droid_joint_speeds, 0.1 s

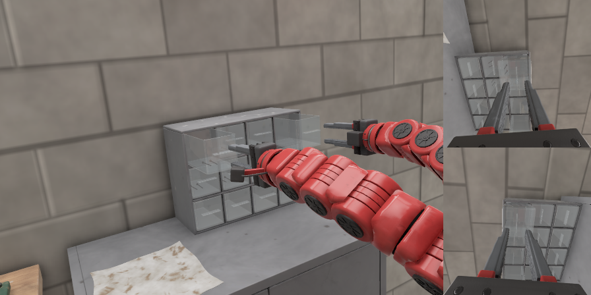R joints 14 1 -16 29 14 -14 -132, 712 -198 253, 100 0 -4, -4 4 -100, 30. L joints -4 1 -19 30 -10 -10 -117, 693 100 254, 100 0 -4, 4 3 100, 29. Torso joints 830. Camera 29 454 443, 88 -43 -21, -46 -88 -10

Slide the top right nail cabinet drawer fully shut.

[-0.01, 0.00, 0.05, -0.03, 0.15, 0.06, -0.08, 0.66, -0.01, 0.00, 0.00, -0.02, -0.04, 0.05, -0.01, 0.64, -0.001]
